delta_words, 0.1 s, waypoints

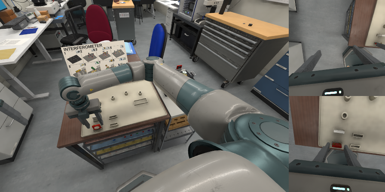R -258 538 288, 0 100 0, 96 0 28, 57. L -540 403 191, 0 100 0, 87 0 50, 128. Camera 1340, 0 74 67, 100 0 0

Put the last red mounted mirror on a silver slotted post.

R right 1 down 18 near 1 tipaway 0 L right 1 away 1 tipaway 0
